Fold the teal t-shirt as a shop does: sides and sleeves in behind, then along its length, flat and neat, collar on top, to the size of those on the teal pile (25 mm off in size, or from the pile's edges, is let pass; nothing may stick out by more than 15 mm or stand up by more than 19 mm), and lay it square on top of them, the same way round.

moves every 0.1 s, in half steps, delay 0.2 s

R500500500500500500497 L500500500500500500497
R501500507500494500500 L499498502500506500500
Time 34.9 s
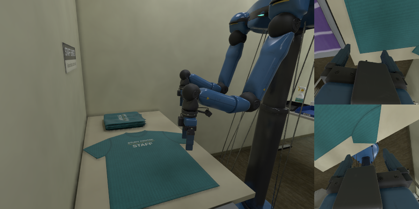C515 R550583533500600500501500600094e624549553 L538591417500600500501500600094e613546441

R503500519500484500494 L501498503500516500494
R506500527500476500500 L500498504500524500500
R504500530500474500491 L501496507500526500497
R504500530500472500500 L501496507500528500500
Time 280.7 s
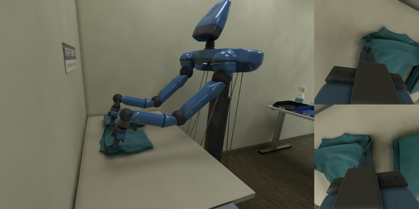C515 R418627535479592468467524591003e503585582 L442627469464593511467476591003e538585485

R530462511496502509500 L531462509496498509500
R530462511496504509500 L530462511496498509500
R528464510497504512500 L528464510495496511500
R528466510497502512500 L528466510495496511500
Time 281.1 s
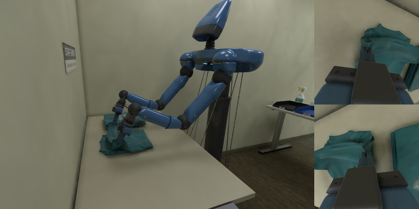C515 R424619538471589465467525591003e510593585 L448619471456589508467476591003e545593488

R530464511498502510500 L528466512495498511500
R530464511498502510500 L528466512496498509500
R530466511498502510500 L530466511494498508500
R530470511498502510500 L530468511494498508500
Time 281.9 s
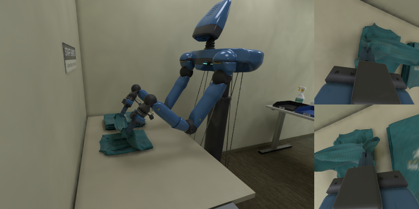C515 R437604543455581464467522592003e523602589 L461604476442582499467478592003e557602493

R523480508499502508500 L522480510496498505500
R520482509499502506500 L520482509496500505500
R517484507498500506500 L517484505498500506500
R509490504498500504500 L510492502
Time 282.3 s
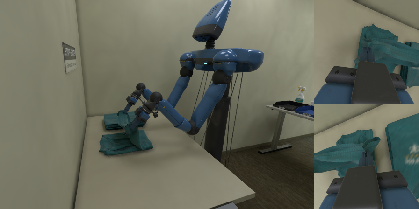C515 R443599544449578464467521592003e527605590 L466599478438578496467479592003e561605495

hold
L500498500
hold
hold
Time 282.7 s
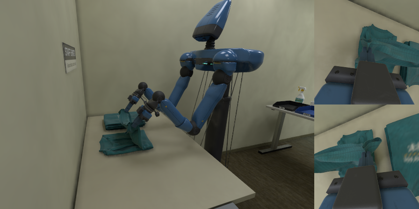C515 R445597545448577463467521592003e529606590 L468598478437577495467479592003e563606495

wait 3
R500500500
hold
hold
B499500500
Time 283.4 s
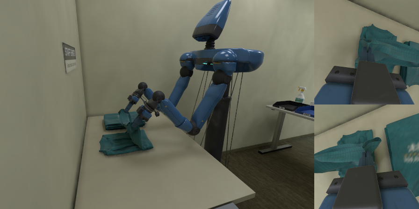C515 R445597545448577463467521592003e529606590 L468598478437577495467479592003e563606495

B492500500
B480500500
L506496502499500502500 B468500500
B459500500
B450501500
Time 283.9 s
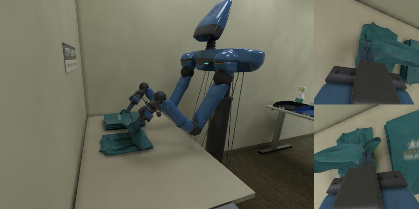C515 R449598547448577463467521592003e533606592 L472599480437578495467479592003e567606497

B443501500
B439500500
B438500499
B437500499
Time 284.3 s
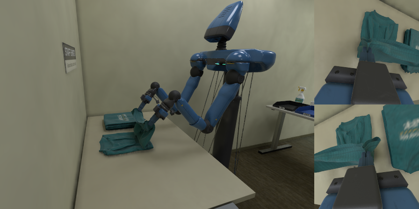C515 R472597555448577463467521592003e553606599 L495598488436577495467479592003e587606504

B439500500
B443500500
B449501500
B457501500
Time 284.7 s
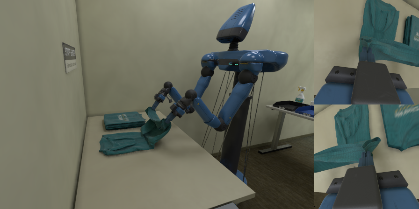C515 R498597565447577463467521592003e580606609 L522597498436577495467479592003e614606514

B466500500
B477500500
B489500500
hold
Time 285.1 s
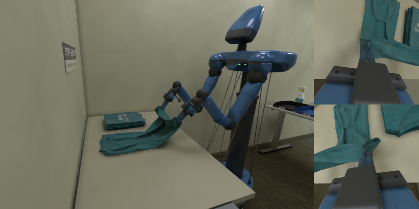C515 R516597570447577463467521592003e598606615 L539597504436577495468479592003e632606520

hold
hold
hold
hold
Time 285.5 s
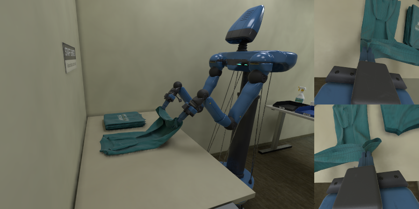C515 R516598571448577463467521592003e601606616 L539598504436577495467479592003e635606521

hold
hold
hold
hold
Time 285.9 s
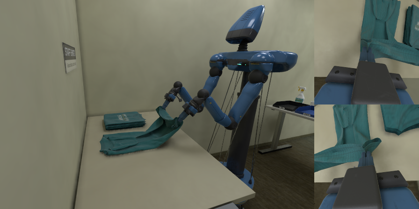C515 R517597571447577463467521592003e601606616 L540597504436577495467479592003e635606521

hold
hold
hold
hold
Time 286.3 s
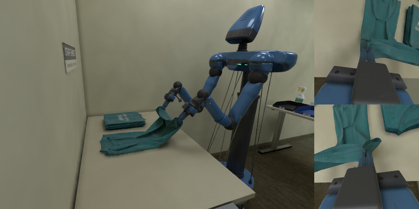C515 R516597571448577463467521592003e601606616 L539598504436577495467479592003e635606521

hold
hold
hold
R508506501499500502500 L507504503498500504500
R514514504499502506500 L514512504498498506500
